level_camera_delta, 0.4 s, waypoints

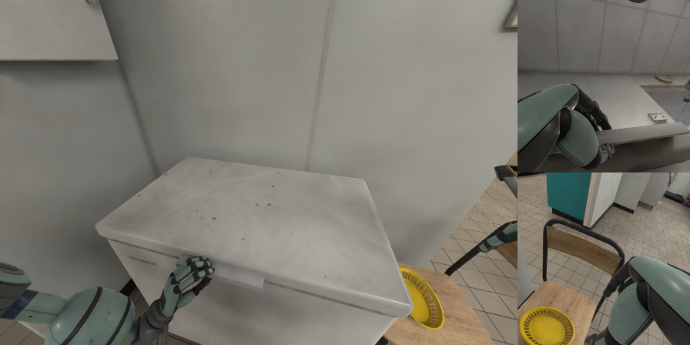R 540 361 255, -1 96 27, 96 9 -26, 40, tips 15 9 124, 15 84 126, 6 43 74, -10 40 66. L -130 477 279, 84 -7 54, 5 100 5, 14, tips 14 -34 123, 22 -63 125, 3 -63 125, -13 -64 121. Camera 1297, 0 52 86, 100 0 0

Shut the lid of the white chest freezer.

R500500500t500500500i500501500m500501499r500501500 L496502496498500501502t500501500i500499500m500499500r500499500
